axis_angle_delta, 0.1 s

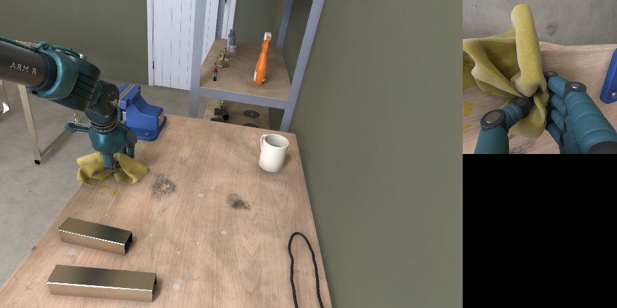R 683 -190 25, 34 1 -94, 94 2 34, 0, tips 0 -13 143, 35 -4 144, 12 3 148, -12 2 147, -35 -4 144. Camera 10 -494 552, 83 -1 -56, 7 -99 13

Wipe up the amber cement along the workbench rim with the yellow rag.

position: -0.4 -0.1 -0.2; rotation: -0.10 -0.98 -0.17 0.1; thumb: 0.0 0.9 -0.4; index: 0.0 0.0 0.1; middle: 0.0 -0.8 -0.3; ring: 0.0 -0.7 -0.2; little: 0.0 -0.1 0.1
